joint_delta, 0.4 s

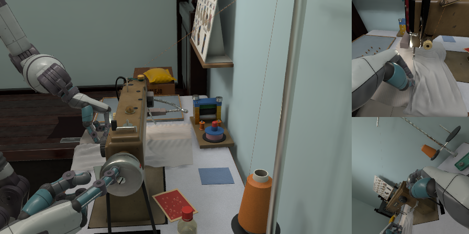R joints 17 17 42 75 100 -97 5, 530 -463 182, -2 100 6, 100 2 -1, 0, tips 44 96 117, 38 144 146, 7 50 81. L joints 12 30 -50 121 -11 -71 101, 462 6 19, 17 -46 -87, -87 -49 9, 0, tips 23 -46 153, 25 -68 154, 9 -54 91. Torso joints 558. Base. Camera 749 -985 547, -3 91 -41, 100 2 -2

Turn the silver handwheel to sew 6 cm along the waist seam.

R521526442380512488400501t500500500i501478507m500500500 L501502502497503503500500t499500500i499498501m500500500 T499 B500500499
